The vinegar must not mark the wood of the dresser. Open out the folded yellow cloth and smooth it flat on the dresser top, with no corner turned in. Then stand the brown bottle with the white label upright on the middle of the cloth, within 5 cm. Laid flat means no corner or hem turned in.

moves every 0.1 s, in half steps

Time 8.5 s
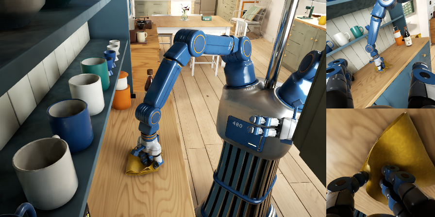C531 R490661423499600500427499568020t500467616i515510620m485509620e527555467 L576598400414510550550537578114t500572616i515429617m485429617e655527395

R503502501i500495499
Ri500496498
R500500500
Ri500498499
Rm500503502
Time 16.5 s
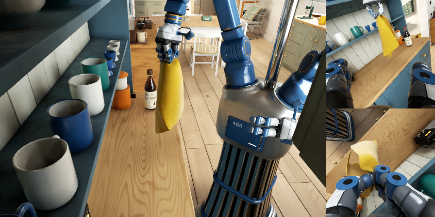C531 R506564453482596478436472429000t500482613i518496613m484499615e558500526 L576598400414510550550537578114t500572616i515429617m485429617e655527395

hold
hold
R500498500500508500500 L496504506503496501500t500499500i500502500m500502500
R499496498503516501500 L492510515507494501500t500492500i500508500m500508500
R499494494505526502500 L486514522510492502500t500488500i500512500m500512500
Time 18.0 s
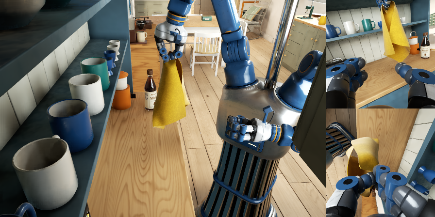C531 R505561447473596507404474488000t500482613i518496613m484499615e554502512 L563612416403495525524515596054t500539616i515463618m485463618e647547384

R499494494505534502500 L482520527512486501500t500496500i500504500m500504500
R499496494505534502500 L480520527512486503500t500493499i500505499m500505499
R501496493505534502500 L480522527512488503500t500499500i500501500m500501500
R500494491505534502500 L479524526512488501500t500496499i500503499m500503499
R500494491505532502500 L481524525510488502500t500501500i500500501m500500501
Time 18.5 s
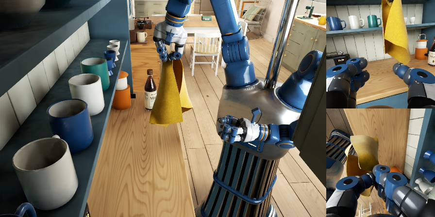C531 R505559444476595520406472519000t500482613i518496613m484499615e552504503 L557618423401491512512504599044t500534615i515467617m485467617e640561381

R499496494503528501500 L485518520510490502500
R498496496503520501500 L489512514507492501500i500499501m500499501
R500498500502510499500 L494506510
R501500502500504500500
hold
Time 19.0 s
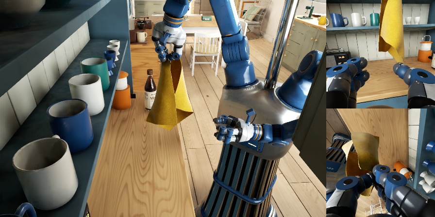C531 R505559443479594525409471531000t500482613i518496613m484499615e551506498 L555621426401489507507501600046t500535616i515467618m485467618e636569380

hold
hold
hold
hold
hold
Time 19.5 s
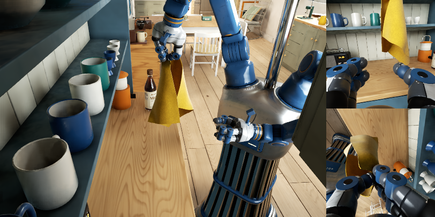C531 R505559443478594525409471531000t500482613i518496613m484499615e551506498 L555621426401489507507501600046t500535616i515467618m485467618e636569380

hold
R500498500
hold
hold
hold
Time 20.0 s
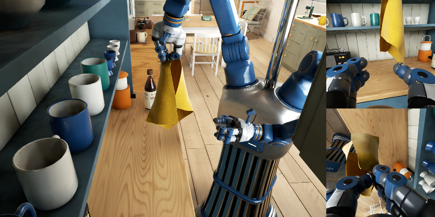C531 R504559443478594525409471531000t500482613i518496613m484499615e551506498 L555621426401489507507501600046t500535616i515467618m485467618e637569380

hold
hold
hold
hold
hold
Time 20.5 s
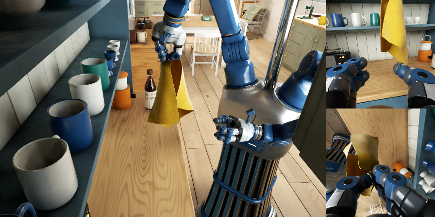C531 R504559443478594525409471531000t500482613i518496613m484499615e551506498 L555621426401489507507501600046t500535616i515467618m485467618e637569380

hold
hold
hold
hold
hold
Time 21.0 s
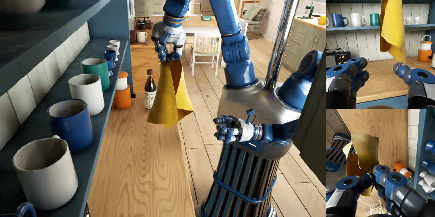C531 R504559443478594525409471531000t500482613i518496613m484499615e551506498 L555621426401489507507501600046t500535616i515467618m485467618e636569380

hold
hold
L479494501501500497500
L453488503500500496500
L427484504501500493500
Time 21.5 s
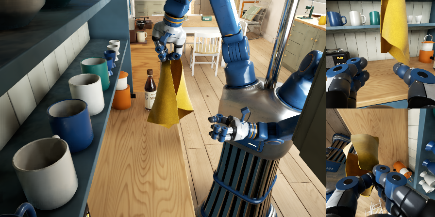C531 R505559443478594525409471531000t500482613i518496613m484499615e551506498 L548619426401492507507500600046t500535616i515467618m485467618e633567381

L410480503501502488500
L406480503498502487500
L409482504499500489500
L422488504499500494500
L436496506500500496500
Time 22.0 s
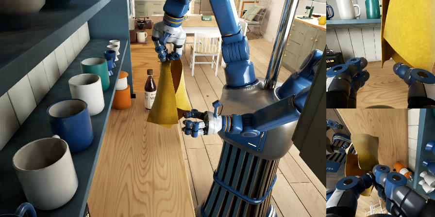C531 R504559443478594525409471531000t500482613i518496613m484499615e551506498 L523615427400500508508500600046t500535616i515467618m485467618e619560387

L443498505e470510512
L448496503e471508514
L458498500e477508511
L469500504e482506509
L484498503
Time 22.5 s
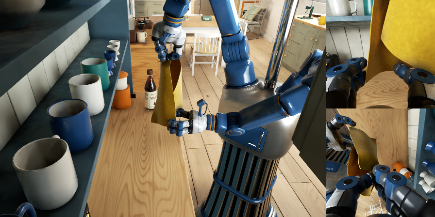C531 R504559443478594525409471531000t500482613i518496613m484499615e551506498 L511615428400501508508499600046t500535616i515467618m485467618e612562391

hold
hold
hold
hold
L500500500
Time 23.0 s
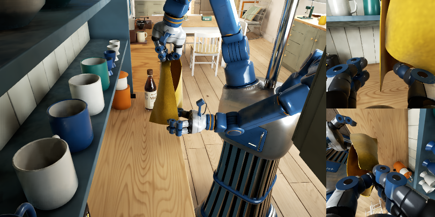C531 R504559443478594525409471531000t500482613i518496613m484499615e551506498 L511615428400501508508499600046t500535616i515467618m485467618e612562391

Lt500496501i500506500m500506500
hold
Lt500495500
Lt500494500i500506500m500506500
Lt500494500i500506500m500506500
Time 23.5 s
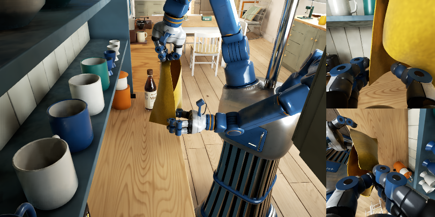C531 R504559443478594525409471531000t500482613i518496613m484499615e551506498 L511615428400501508508499600034t500530616i515473618m485473618e611562391

Lt500494500i500506500m500506500
Lt500494500i500506500m500506500
Lt500494500i500506500m500506500
Lt500494500i500506500m500506500
Lt500494499i500507499m500507499
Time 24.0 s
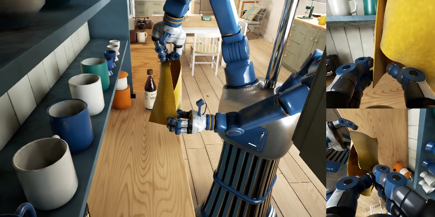C531 R504559443478594525409471531000t500482613i518496613m484499615e551506498 L511615428400501508508499600018t500521616i515480618m485480618e611562391

Lt500494499i500507499m500507499
Lt500494500i500507501m500507501
Li500507502m500507502
Lt500495500i500507501m500507501
Lt500495500i500508500m500508500
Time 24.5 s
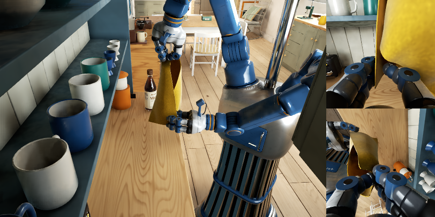C531 R504559443478594525409471531000t500482613i518496613m484499615e551506498 L511615428400501508508499600003t500514616i515488620m485488620e611562391

Lt500495500
Lt500495500
Lt500494500i500504499m500504499
Lt500494500
Lt500494499i500501500m500499500
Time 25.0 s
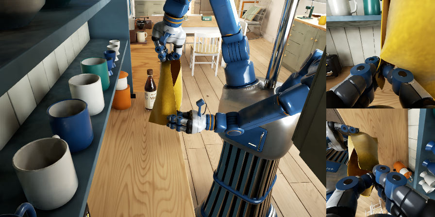C531 R504559443478594525409471531000t500482613i518496613m484499615e551506498 L511615428400501508508499600000t500509618i515492620m485492619e611562391

Lt500492495i500505498m500504498
Lt500486490i500512494m500511494
Lt500482485i500517490m500516491
hold
hold
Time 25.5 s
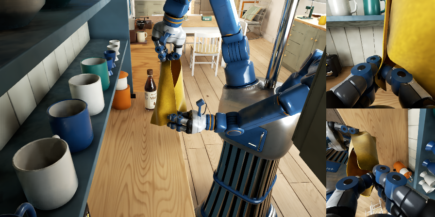C531 R504559443478594525409471531000t500482613i518496613m484499615e551506498 L511615428400501508508499600000t500506616i518494619m483495618e611562391

Lt500482487i498516490m502514491
hold
Lm502514491
Lt500482487
hold
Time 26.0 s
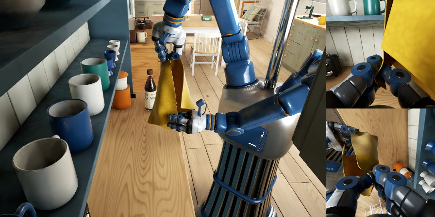C531 R504559443478594525409471531000t500482613i518496613m484499615e551506498 L511615428400501508508499600000t500505616i519494619m482495618e611562391

Lm502515490
Lt500482487
hold
hold
hold
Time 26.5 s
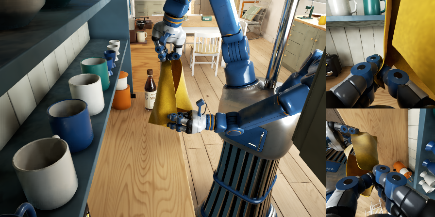C531 R504559443478594525409471531000t500482613i518496613m484499615e551506498 L511615428400501508508499600000t500504616i519494619m482494619e611562391

hold
hold
hold
hold
hold
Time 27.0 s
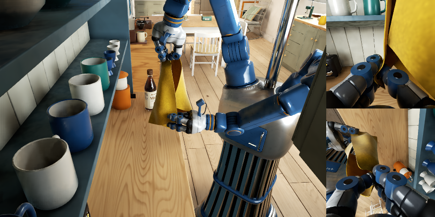C531 R504559443478594525409471531000t500482613i518496613m484499615e551506498 L511615428400501508508499600000t500504616i520494618m482494619e611562391

hold
hold
hold
hold
hold
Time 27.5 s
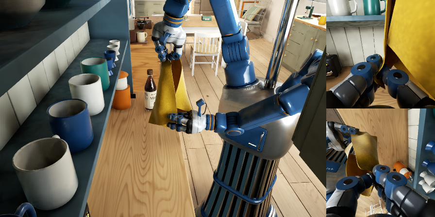C531 R504559443478594525409471531000t500482613i518496613m484499615e551506498 L511615428400501508508499600000t500504616i520494618m482494619e611562391

hold
hold
hold
R501500502500498500500
R498504501502492499500 L498496496493502499500
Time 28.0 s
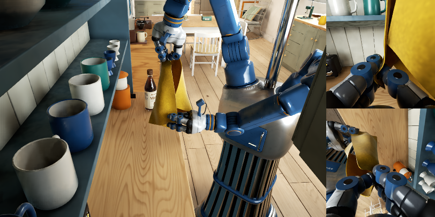C531 R504559443478594525409471529000t500482613i518496613m484499615e551506498 L511615428400501508508500600000t500504616i520494618m482494619e611562391

R495506503504484498500 L495492494488502497500
R491510504503474496500 L492490488482502495500
R490512507505468496500 L490490485477504493500
R490514507505466497500 L490488483475506494500
R492512506505466497500 L488490484475506494500
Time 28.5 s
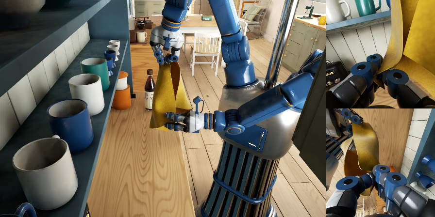C531 R502562445474594522404473502000t500482613i518496613m484499615e551505500 L509612424401508511513519597000t500504616i521495618m482494619e611554393

R491512504505466497500 L488490484475504494500
R489512505505464497500 L488488484474504492500
R489514505505464496500 L490488483476504492500
R489516505505466496500 L490488483475504494500
R489516505505466497500 L490490483475504494500
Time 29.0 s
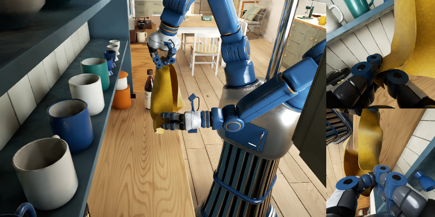C531 R499566446471594518408477469000t500482613i518496613m484499615e550505503 L505610419402517512518541589000t500503616i521495618m482494619e611546397

R489516505505466497500 L487488482475504494500
R489516505505466496500 L488486484476504492500t500484487
R492516506506466495500m501490493 L487484486476504492500e502478513
R492516506505466497500 L487486486475504494500
R491516504505466497500 L489486485475506494500
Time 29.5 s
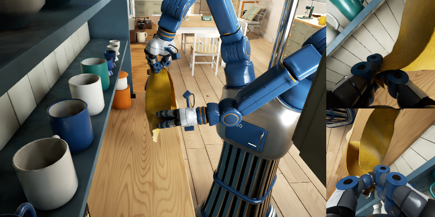C531 R496571448469594513423483439000t500482613i518496613m484498615e549505506 L502606414404526512525559576000t500503615i521495618m482494619e610540401

R489514505507466497500 L489486485475506494500
R488516503506464499500 L486484485475504494500
R488520503507464501500 L485482487475504494500
R487520504509466500500 L487482486474504492500
R487520504509466500500 L487482486476504492500
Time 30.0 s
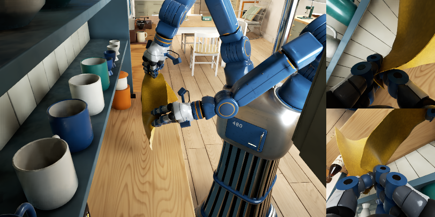C531 R492576449466593509447489416000t500482613i518496613m484498614e547506507 L498602410407535509533574559000t500503615i521496618m481494619e609535405

R487520504507466501500 L484480485477504493500
R487520504507466501500 L483480488475504494500
R487520504509466500500e488506508 L482478491475504494500
R488520503509466500500 L482478491475504494500
R489520501509466500500 L482478491475504494500
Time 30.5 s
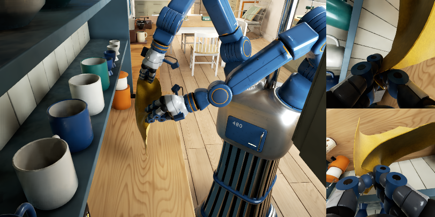C531 R488582450463593505478496403000t500482613i518496613m484498614e545507509 L493597407409542504540583538000t500503615i521496618m481494619e607531410

R487520502508466503500 L483478488475504494500
R488520503508468503500 L482478486475504494500
R489522505509466500500 L481480489474504492500
R488522503509466500500 L482480491476504492500
R488522503507466501500 L484480490477504493500
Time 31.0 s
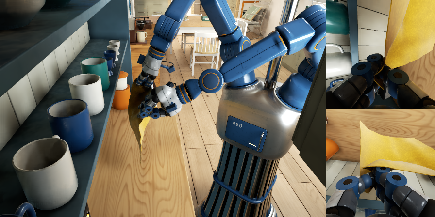C531 R483588451461592500510504401000t500482613i518496613m484498614e543508509 L488592404412548497547587516000t500503615i522496617m481494619e605531412

R488520503507466501500 L485480487475504494500
R491516504507472501500 L489482490480504494500
R492512506507480501500t500510494 L493486490485502496500
R495506504 L497490490
L499494494
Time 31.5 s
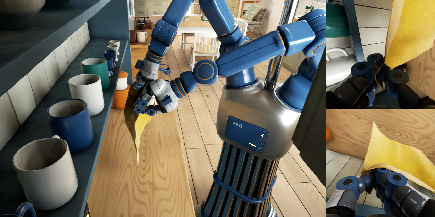C531 R481592451461592497529509405000t500482613i516497614m484498614e541509510 L485588402414550492550586503000t500503615i522496617m481494619e605533410

R499500507500500500500
hold
hold
hold
hold
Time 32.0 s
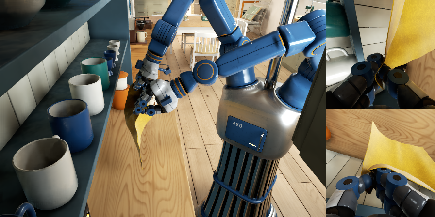C531 R481592451461592496530509405000t500482613i516498614m484498614e541509510 L485588402414550492550586503000t500503615i522496617m481494619e605533410

hold
hold
hold
hold
hold
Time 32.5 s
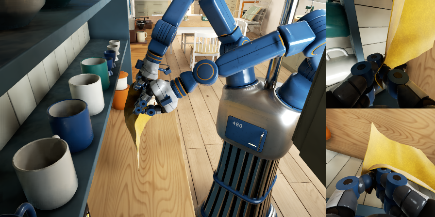C531 R481592451461592496530509405000t500482613i516498614m484498614e541509510 L485588402414550492550586503000t500503615i522496617m481494619e605533410

hold
hold
hold
hold
hold
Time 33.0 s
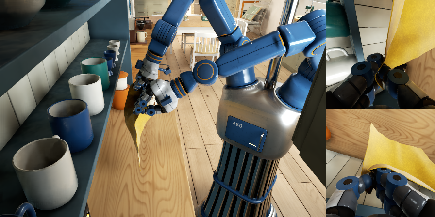C531 R481592451461592496530509405000t500482613i516498614m484498614e541509510 L485588402414550492550586503000t500503615i522496617m481494619e605533410

hold
hold
hold
R487516506501502502500 L492508497499500503500
R475532503498504505500 L482516500500500504500
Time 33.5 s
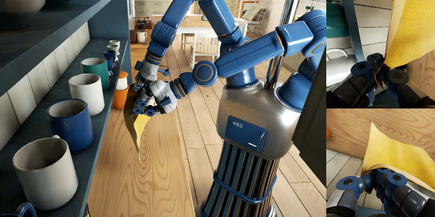C531 R480594451460591496529509405000t500482613i516498614m484498614e540510509 L484589402413549492549587502000t500503615i522496617m481494619e604533411

R458550500498508510500 L474528501500500504500
R448560498497508512500 L469534504501500506500
R450562497497508512500 L467536505499500507500
R458560500497510512500 L469536506499500507500e456524537
R482564500495512507500 L490546507e467520529
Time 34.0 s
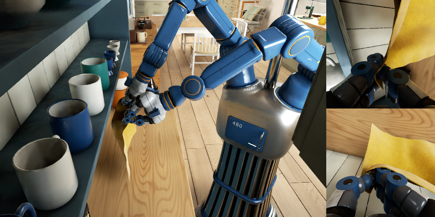C531 R468610450451587497521508402000t500482613i516497614m484498614e533518500 L476600404411545492545589502000t500503615i522496617m481494619e593538420

R510570497492514502500 L513560505
R533566504491514495500 L536562505499500498500
R546558509492514493500 L549558505500500496500e488488535
R551554509492516493500 L555558505499498494500e489490532
R552552506492516493500 L555558505499498494500e488496530
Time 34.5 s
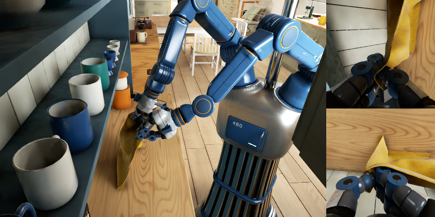C531 R478628451455589497507500400000t500482613i516497614m484498614e532522493 L487616405412548492548588502000t500503615i522497617m481494619e588537429

R553548504492518493500 L556558502501500493500e488500526
R552544502490518494500e500508482 L557556504501500493500e486502527
R551544504490518494500 L558556505501500493500e488506521
R551544504489518492500 L559556507500500491500e485510520
R551544504489520492500 L557558504500500491500e484516521
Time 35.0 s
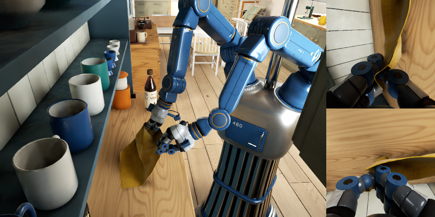C531 R493641452461592496489491401000t500482613i517497614m484498614e532525488 L503632406416554492554584503000t500503615i522497617m481494619e584538435

R551544504490520494500 L555556503501500493500
R553540504490518494500 L557558499501500493500
R553534504490518494500 L558556497499500494500
R553530504489520492500 L562554499500500491500e485524510
R551528504491520491500 L562548504500500491500e483524515
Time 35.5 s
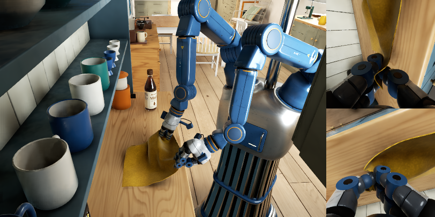C531 R507651452466594494470484406000t500482613i517497613m484498614e531529483 L519648406420560492560580503000t500503615i522497617m481494619e581544437

R549526505491520491500 L562546508501500493500e487524506
R549526505489520492500 L565546506501500493500e485528511
R553526504489518492500 L566546504500500491500e482534518
R555524503491518491500 L563544503498500492500e486534507
R548520504492514493500 L553534504499500494500e494524496
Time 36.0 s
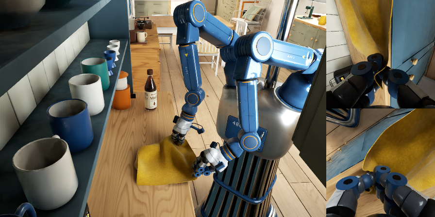C531 R521658454473596492453479414000t500482613i517497613m484498614e527534482 L537660407425565492565576503000t500503615i522497617m481494619e577552440

R537514504495510494500 L539524503502500495500
R521506501 L521512503
hold
hold
hold
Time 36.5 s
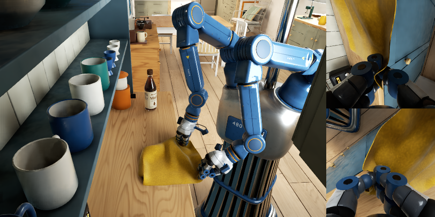C531 R525660454474596491450479416000t500482613i517497613m484498614e526536482 L541663407426567493567575504000t500503615i522497617m481494619e577554439

hold
hold
hold
R489488501502496504500 L487482500499500503500
R475476499505490506500 L471462499499500507500
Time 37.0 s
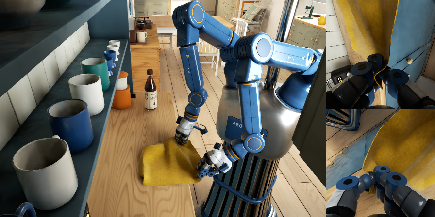C531 R523658454473596491452479415000t500482613i517497613m484498614e527535483 L538660407425565493565576504000t500503615i522497617m481494619e577553439

R463464498506484508500 L455444499498500510500
R456454497510480511500 L447434501499500512500
R454454497511478513500 L440432500500500513500
R453456498511478513500 L440436495500502513500
R453456498510480511500 L441434497500502513500
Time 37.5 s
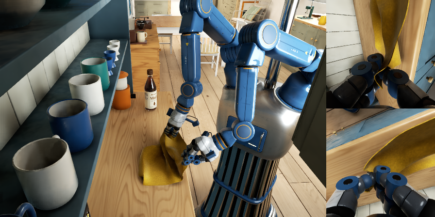C531 R511646453465593493472483406000t500482613i517497613m484498614e533526485 L523643407418556493556583503000t500503615i522497617m481494619e580543442

R454454497510480511500 L443430501499500516500
R455450499511480513500 L448424503499500516500
R455444499511480513500 L452422501499500516500
R453438500512480512500 L454422502500500518500
R454432502513480514500 L452422505499500521500
